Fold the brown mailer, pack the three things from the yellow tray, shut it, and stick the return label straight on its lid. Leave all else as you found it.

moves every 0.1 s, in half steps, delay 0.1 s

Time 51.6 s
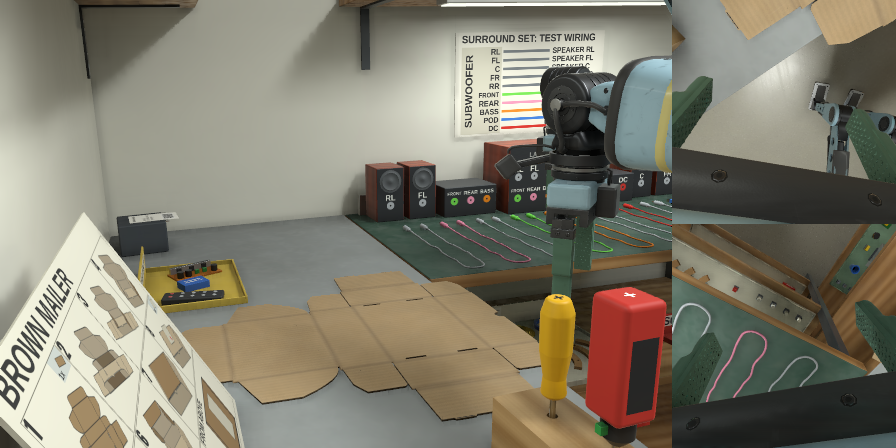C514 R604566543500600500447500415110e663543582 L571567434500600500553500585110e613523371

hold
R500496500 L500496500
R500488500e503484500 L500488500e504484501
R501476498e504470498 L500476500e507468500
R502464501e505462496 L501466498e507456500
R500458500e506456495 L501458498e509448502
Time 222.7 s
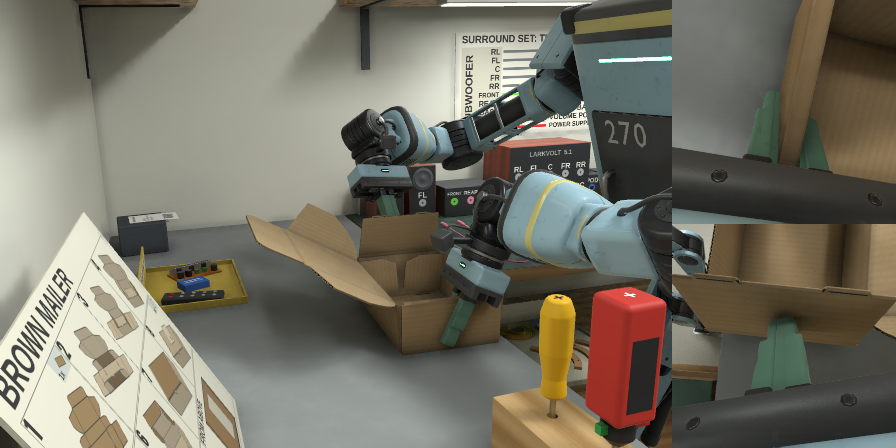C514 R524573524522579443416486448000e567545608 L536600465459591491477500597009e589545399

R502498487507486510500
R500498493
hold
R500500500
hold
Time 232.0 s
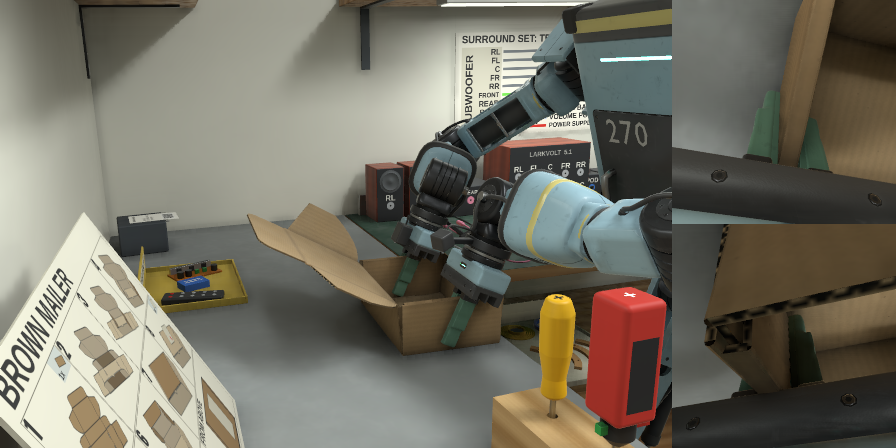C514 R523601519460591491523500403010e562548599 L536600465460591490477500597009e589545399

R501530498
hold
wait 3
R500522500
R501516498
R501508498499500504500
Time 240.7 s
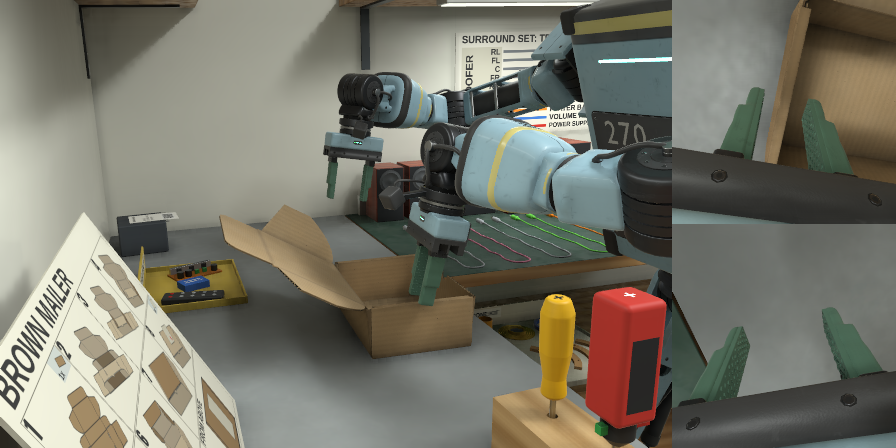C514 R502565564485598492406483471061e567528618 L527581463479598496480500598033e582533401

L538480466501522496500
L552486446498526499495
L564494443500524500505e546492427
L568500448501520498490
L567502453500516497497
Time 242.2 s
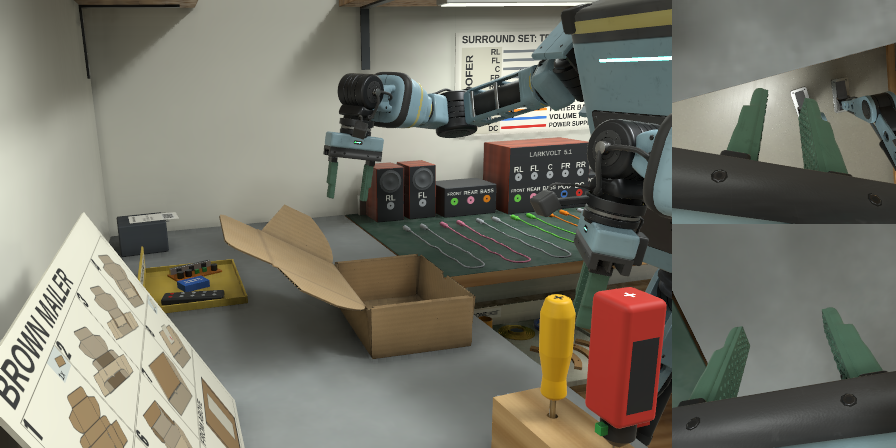C514 R502565564485598492406483471061e567528618 L574580434482598504521500598027e619529363

hold
L500500500500502500500
hold
B504498501
B513494505
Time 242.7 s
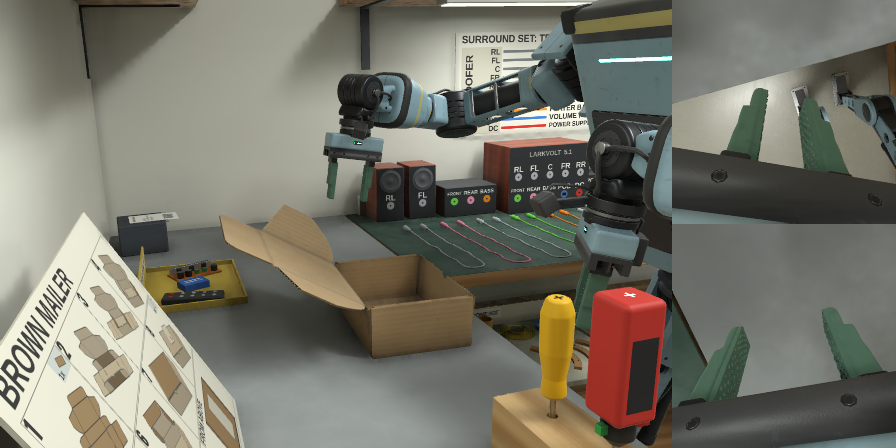C514 R502565564485598492406483471061e567528618 L574580434482598504522500598027e619529363

B526488510
B538482515
L492502501 B547478519
B551476521
B551476520
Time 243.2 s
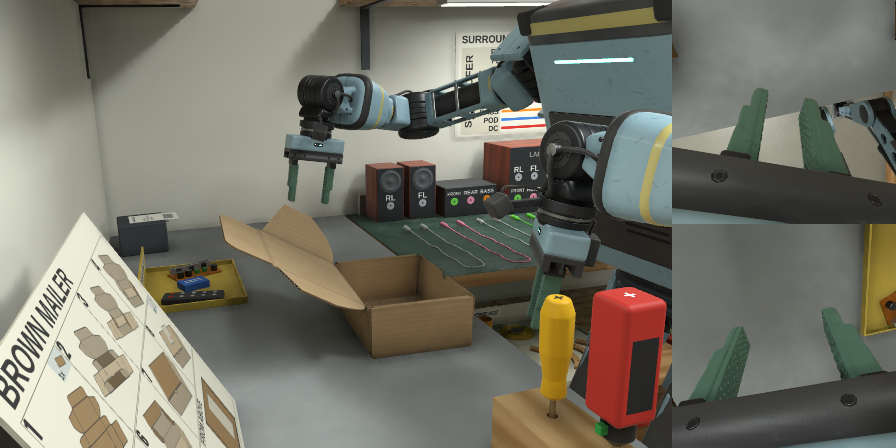C514 R478565560485598491408483466061e545528617 L557580434482598503517500599027e608529365

B547477518
B540481516
B529487512
B515493506
hold
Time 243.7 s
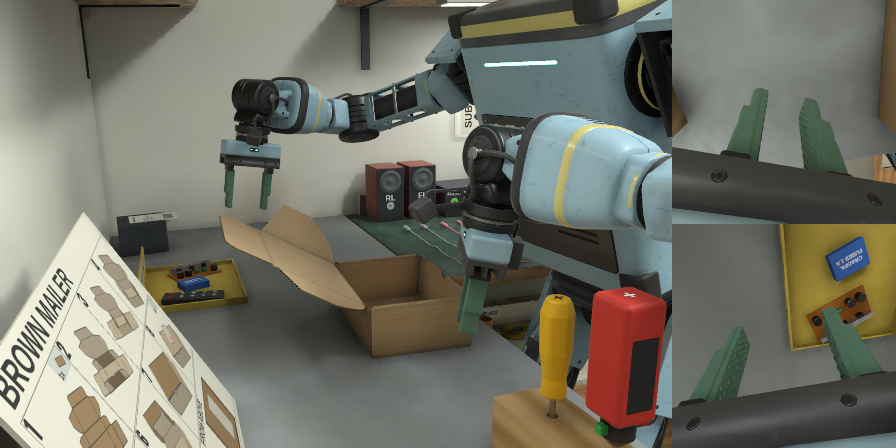C514 R450566554486599490410483460061e511528615 L537581433483598502511500599027e590529367

hold
B496502498
B492505496
B493504497
hold
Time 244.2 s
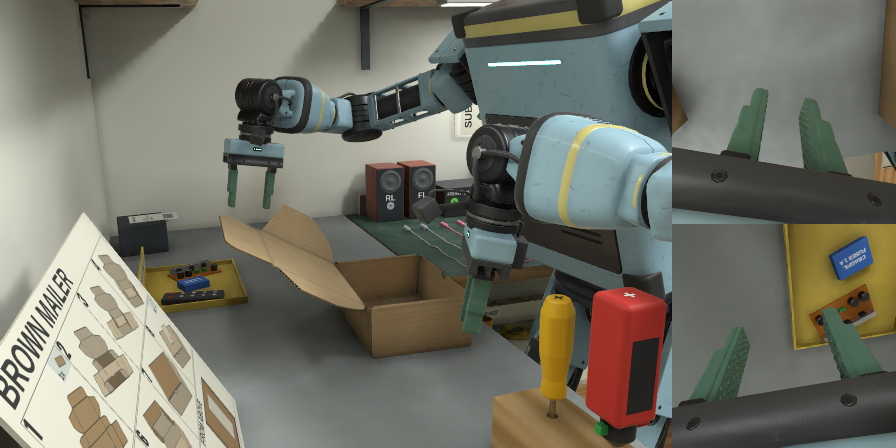C514 R453566554486599490409483461061e513528615 L539580433482598502511500599027e591529367

hold
hold
hold
hold
hold
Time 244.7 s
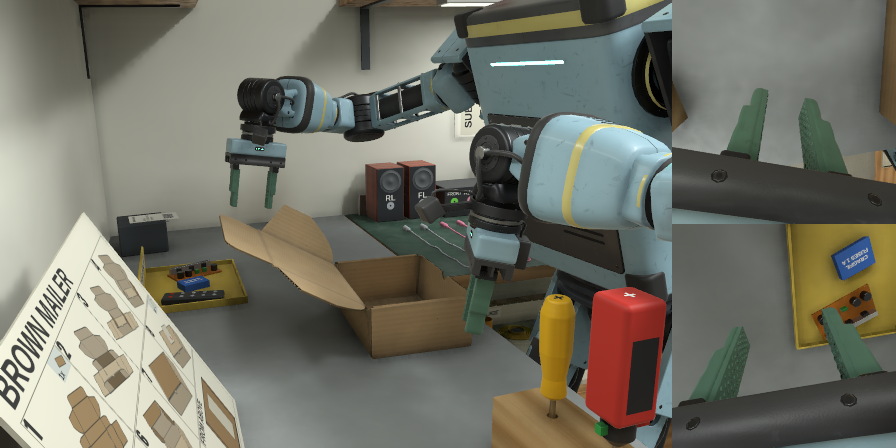C514 R454566554486598490409483461061e513528615 L539580433482598502511500599027e591529367

hold
hold
hold
hold
hold
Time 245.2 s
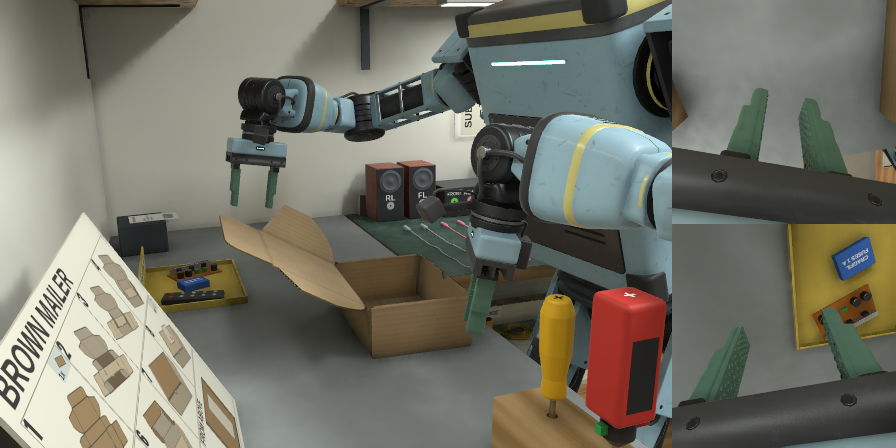C514 R454565554486598490409483461061e513528615 L540580433482598502511500599027e591529367

hold
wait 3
B498501499
B496502498
B495503498
B496502499
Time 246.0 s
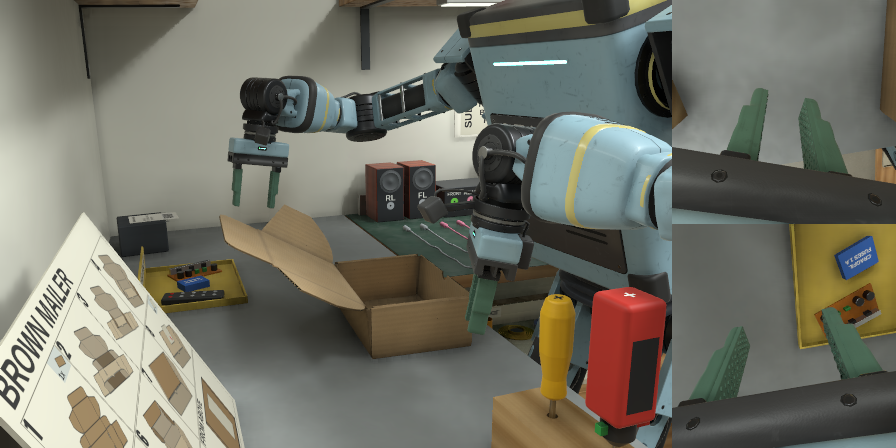C514 R455566555486598490409483461061e515528615 L541580433482598502512500599027e592529366

R497502500500502500500 B502499501
R486506502498510499500
R473510503497518498500
R470508500495526496500
R469506502495532496500
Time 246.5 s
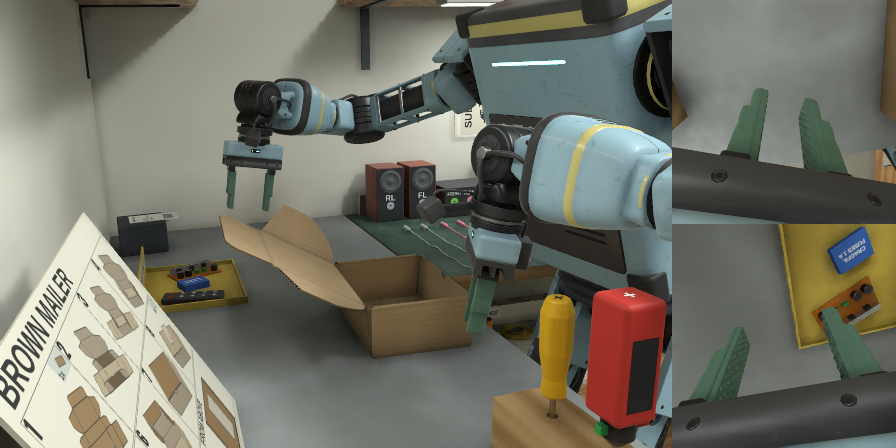C514 R451567555486599490406484471061e514529614 L540580433482598502512500599027e592529366

R463512503495534496500
R459516505495534496500
R459516505494534498500
R465514504494534498500
R469514502497534498500
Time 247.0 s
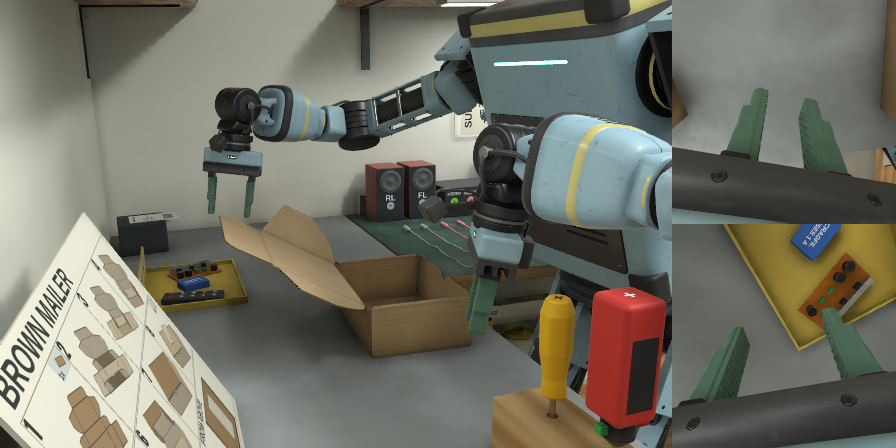C514 R441570556486598489401487503061e510532608 L540580433482598502512500599027e592529366

R470516503497536498500
R472518501495534496500
R472518504494532498500
R475518504494530498500
R475520504497528498500
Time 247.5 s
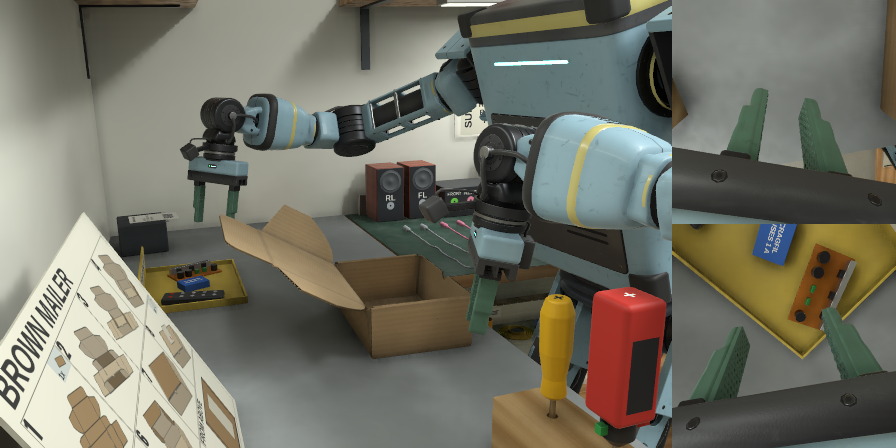C514 R433575557486598489407491535061e507534602 L540580433482598502512500599027e592529366

R474520501497524498500
R476520502497522498500
R478518503498522499500
R478520503498522499500
R479522502497520498500
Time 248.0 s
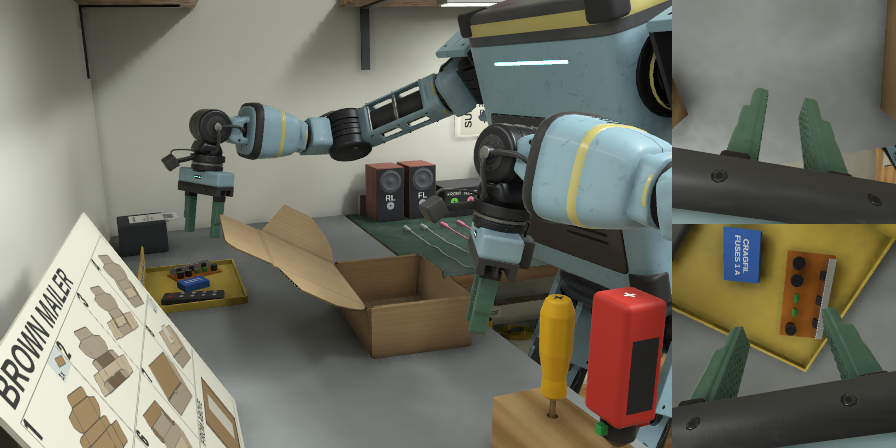C514 R427580558486598490417494556061e504536596 L541580433482598502512500599027e592529366

R479522505497520498500
R479522505497522498500
R481522506497522500500
R482524504497520500500
R485522504497518498500
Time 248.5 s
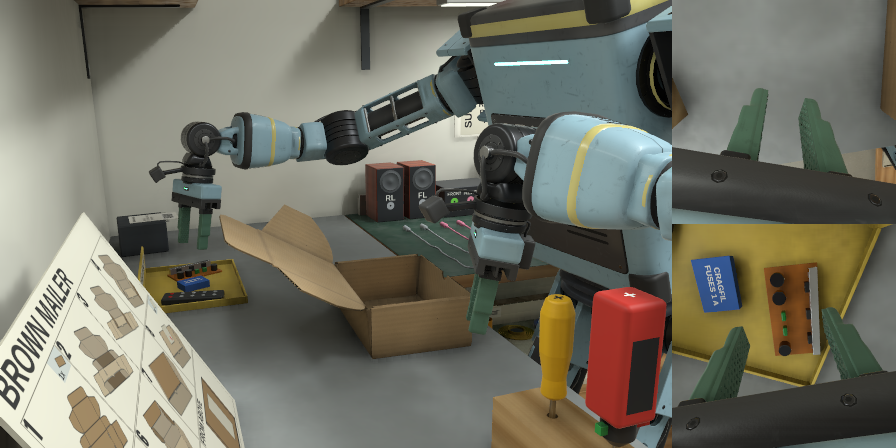C514 R421587559486598489430498572061e502537591 L541580433482598502512500599027e592529366

R489518502497516498500
R492514501500510500500
R496508502500504500500
hold
hold
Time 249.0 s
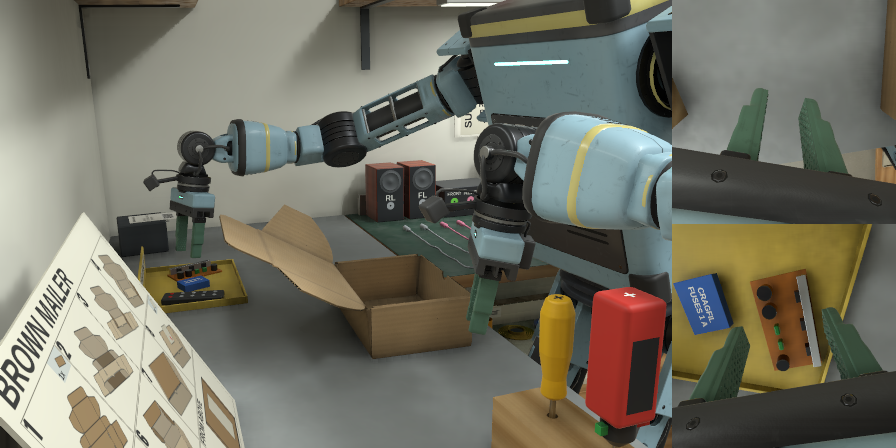C514 R419591560486598489438500578061e501537587 L541580433482598502512500599027e592529366

hold
hold
R502500501
hold
R502500501
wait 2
R499508502
R499516502
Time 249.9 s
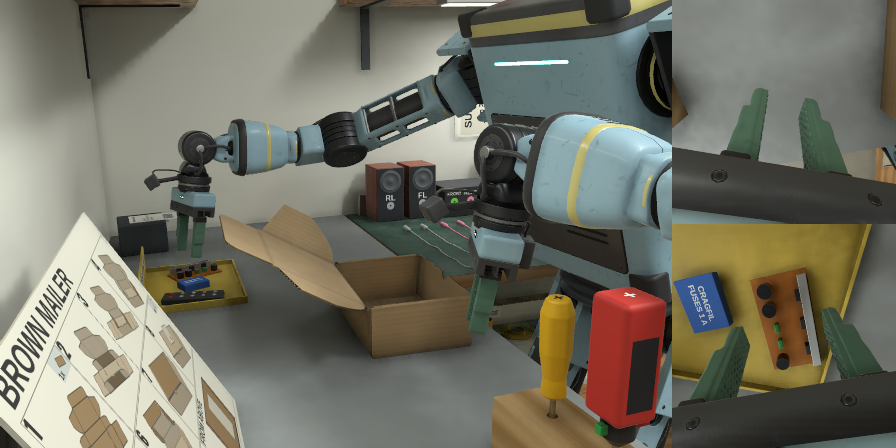C514 R419591560486598489438500578061e501537587 L541580433482598502512500599027e592529366

R498524499
R497528498
R497528498
R496524499
R497522500
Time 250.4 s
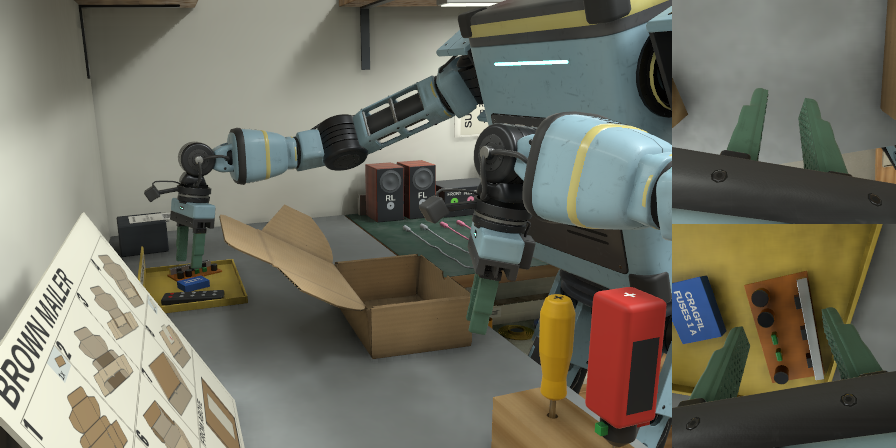C514 R418597559486598489438500578061e501539585 L541580433482598502512500599027e592529366

R498518499
R498514499
R499508502
R500504500
hold
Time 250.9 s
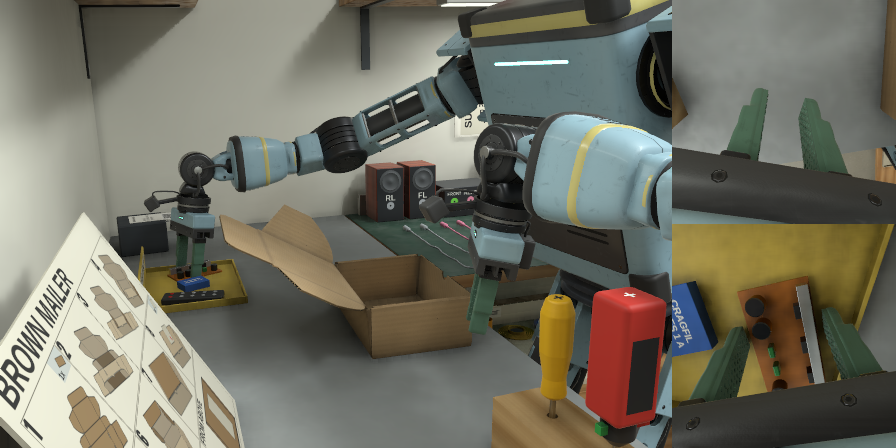C514 R418601559486598489438500578061e500540583 L541580433482598502512500599027e592529366

R500500500
R500500500500500500495
hold
hold
R500500500500500500495
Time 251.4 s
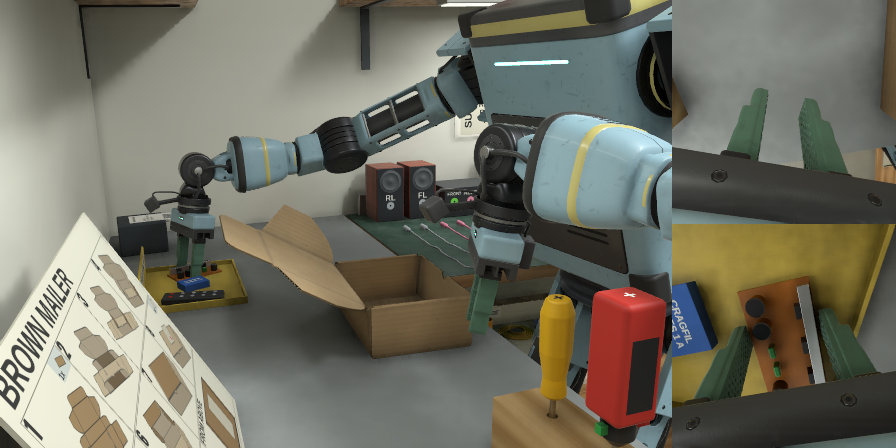C514 R418602559486598489438500578056e500540583 L541580433482598502512500599027e592529366

hold
R499500502500500500495
hold
R500500500
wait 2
R500496500
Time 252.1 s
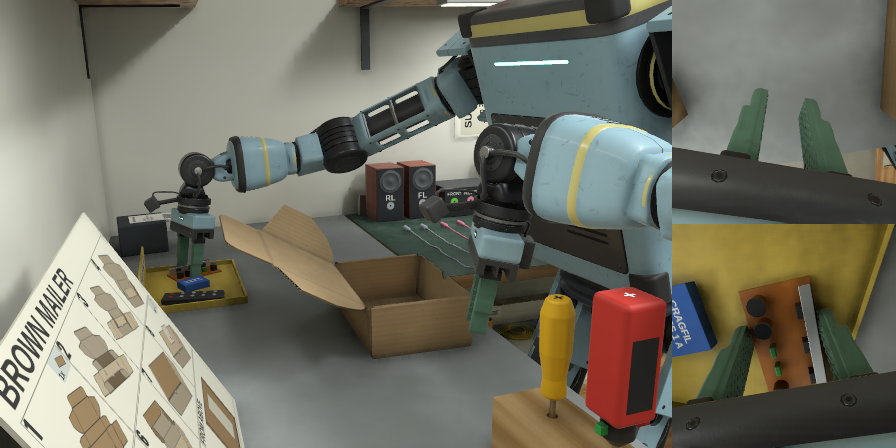C514 R418602559486598489438500578053e500540583 L541580433482598502512500599027e592529366

R500490500
R500484500
R502482501
R502482501
R501482498
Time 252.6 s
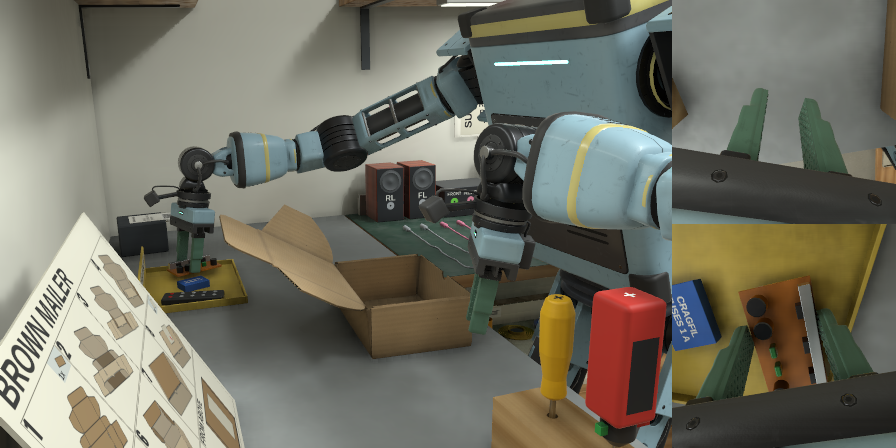C514 R418598560486598489438500578053e500539584 L541580433482598502512500599027e592529366

R501486498
R501490498
hold
hold
hold
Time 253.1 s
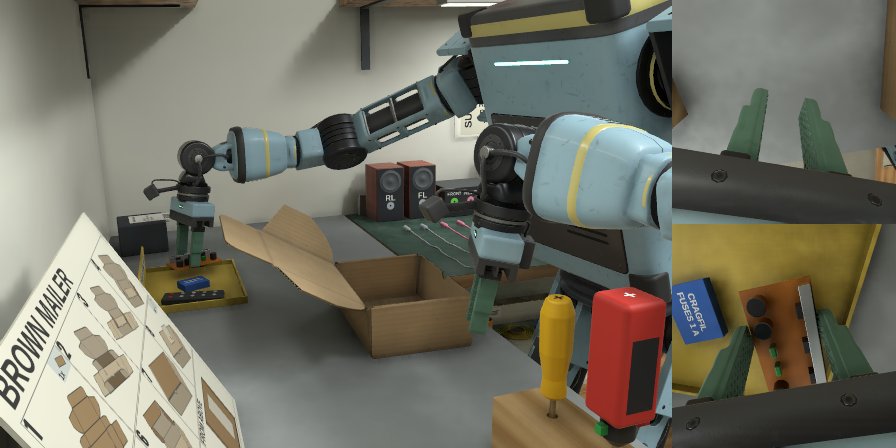C514 R418595559486598489438500578053e500538585 L541580433482598502512500599027e592529366

R516496499500502500500
R532490497500506500500
R551486495500508500500e533522547
R565484493500510500500
R572484491500512500500
